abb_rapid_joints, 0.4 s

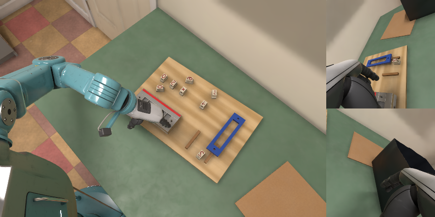R joints 26 3 -32 117 -7 -100 30, 465 -82 917, 0 0 -100, 100 0 0, 96, tips 15 -12 123, 21 106 124, 4 106 125. L joints 1 47 2 144 37 -94 35, 362 299 951, -6 0 -100, -100 0 6, 72, tips 15 12 123, 15 -105 124, 6 -44 74. Torso joints 329. Base. Camera 413 34 1655, -1 41 -91, 100 -4 -3
T_ROB_R: MoveAbsJ [25.7,2.8,-32.0,116.7,-7.0,-100.2,30.2], vmax, fine, tool0;
T_ROB_R: g_MoveTo 96.0;
T_ROB_R: Set_thumb [15.0,-11.9,123.1];
T_ROB_R: Set_index [21.2,105.6,124.3];
T_ROB_R: Set_middle [4.0,106.2,125.3];
T_ROB_L: MoveAbsJ [1.4,47.4,2.0,143.5,37.1,-94.0,35.3], vmax, fine, tool0;
T_ROB_L: g_MoveTo 71.6;
T_ROB_L: Set_thumb [15.2,12.3,123.0];
T_ROB_L: Set_index [15.3,-104.7,124.0];
T_ROB_L: Set_middle [6.3,-43.9,74.5];
Set_torso [329.3];
Set_base [0.0,0.0,0.0];

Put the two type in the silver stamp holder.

T_ROB_R: MoveAbsJ [25.6,2.9,-32.0,116.6,-7.0,-100.1,30.2], vmax, fine, tool0;
T_ROB_L: MoveAbsJ [11.0,44.2,-4.1,131.3,43.1,-89.8,19.7], vmax, fine, tool0;
T_ROB_L: g_MoveTo 71.8;
T_ROB_L: Set_thumb [15.1,12.0,123.1];
T_ROB_L: Set_index [14.8,-105.5,124.2];
T_ROB_L: Set_middle [6.3,-43.9,74.4];
